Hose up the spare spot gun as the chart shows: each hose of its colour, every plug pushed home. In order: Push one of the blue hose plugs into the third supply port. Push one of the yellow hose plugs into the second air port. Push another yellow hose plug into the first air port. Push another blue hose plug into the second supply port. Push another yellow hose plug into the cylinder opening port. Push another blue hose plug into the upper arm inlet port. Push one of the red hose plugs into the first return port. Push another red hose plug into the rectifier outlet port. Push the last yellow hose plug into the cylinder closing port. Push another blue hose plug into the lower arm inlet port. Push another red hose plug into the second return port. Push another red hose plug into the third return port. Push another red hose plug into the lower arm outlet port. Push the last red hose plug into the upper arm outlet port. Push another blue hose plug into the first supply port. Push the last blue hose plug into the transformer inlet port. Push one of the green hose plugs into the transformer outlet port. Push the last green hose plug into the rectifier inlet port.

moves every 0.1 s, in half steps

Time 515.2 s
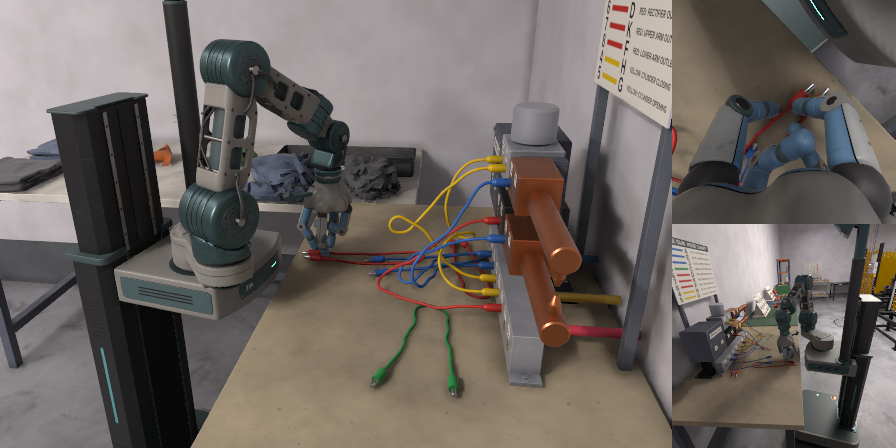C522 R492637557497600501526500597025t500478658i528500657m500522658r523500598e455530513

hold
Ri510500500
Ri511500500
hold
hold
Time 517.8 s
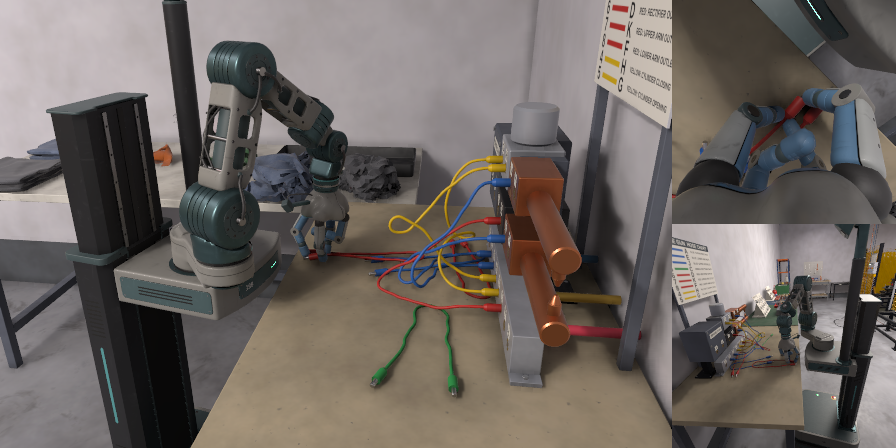C522 R490642559495600501526500597004t500488659i546500658m500511657r523500598e457531516

Rt500508496m500486493
Rt500510495i494500498m500485491
Rt500511493i493500499m500484490
Rt500513492i492500500
hold
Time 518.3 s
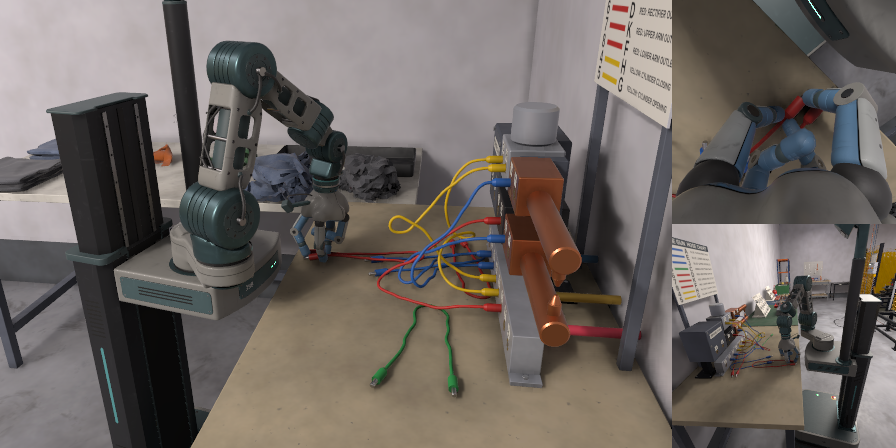C522 R490643559496600501526500597003t500488658i545500656m500510656r523500598e457531516

hold
hold
R504504498503500507500
R505504497505500520500
R508504498510500540500
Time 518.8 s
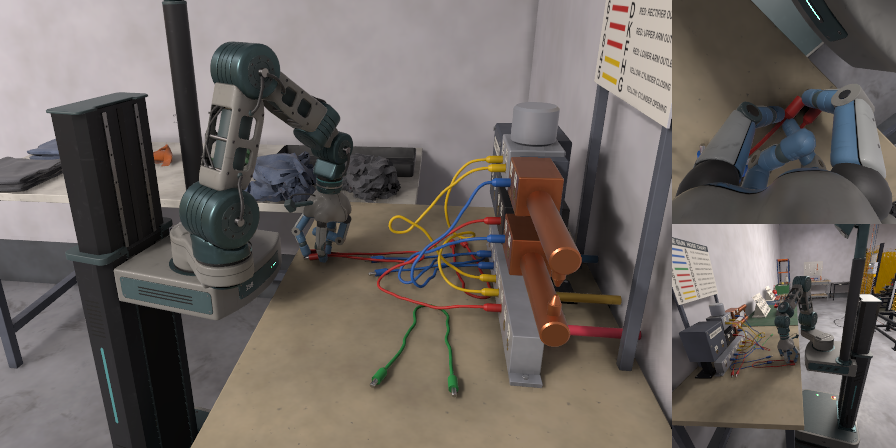C522 R490643559489599503526500597003t500488658i544500658m500510656r523500598e460532516

R509500500515500555500t500503499i501500500m500491496
R512500497517500560500t500505498i502500499m500486493
R511502495517500560500t500507498i507500500m500485492
R507502497514500549500t500509496i503500500m500484490
R505502497509500533500t500512495
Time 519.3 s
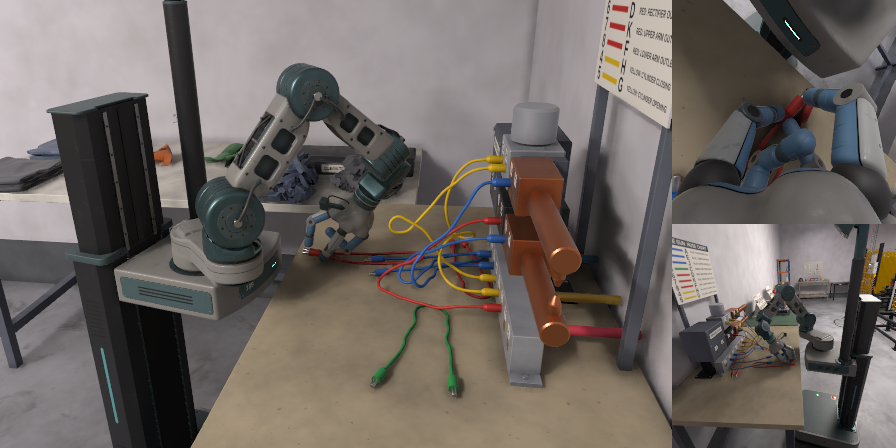C522 R491643559444581515526500597003t500488659i547500657m500510657r523500598e488543519

R501500497t500513493i499500500
R499500498503500505500
hold
R500500500
hold
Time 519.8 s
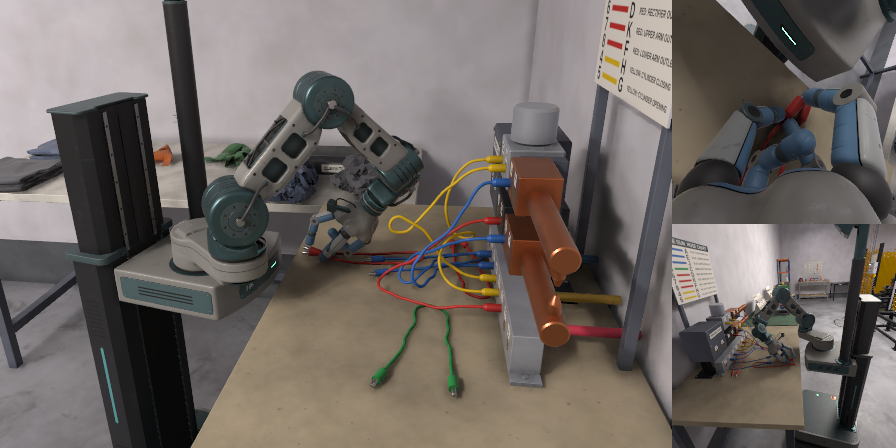C522 R491642558438577517525500597003t500489659i546500657m500511657r523500598e493546519

hold
Rt500502498i489500500m500489494
Rt500504497i492500502m500485491
Rt500505496i492500502m500484490
Rt500508495i490500500m500484490
